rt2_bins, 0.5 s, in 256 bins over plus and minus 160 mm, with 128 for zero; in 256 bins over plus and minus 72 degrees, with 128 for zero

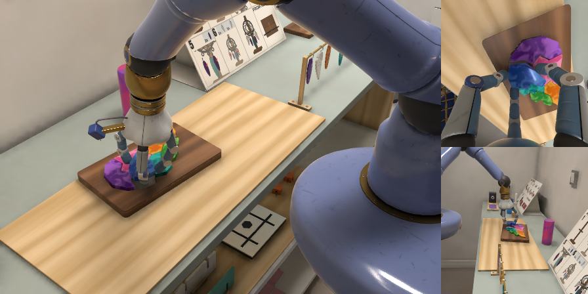R 497 151 66, 13 1 -99, 53 -85 6, 45, tips 0 -21 147, 41 24 146, -20 12 147. Base. Camera -28 638 640, 47 -65 -60, -81 -59 0

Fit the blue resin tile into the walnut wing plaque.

0 128 128 123 128 128 127 201 128 128 128 128 128 128 128 128 128 128 128 128
